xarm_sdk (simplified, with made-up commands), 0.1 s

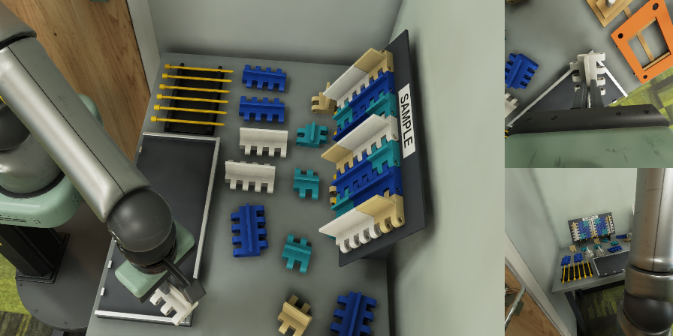R 410 -273 925, 0 0 -100, -57 -82 0, 5. Base. Camera 571 -529 1695, -5 53 -84, 99 10 0
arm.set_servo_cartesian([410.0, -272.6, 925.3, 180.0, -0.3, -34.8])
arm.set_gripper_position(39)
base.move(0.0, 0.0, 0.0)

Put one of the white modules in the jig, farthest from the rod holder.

arm.set_servo_cartesian([376.9, -272.0, 915.2, 179.7, 0.1, -18.8])
arm.set_gripper_position(0)
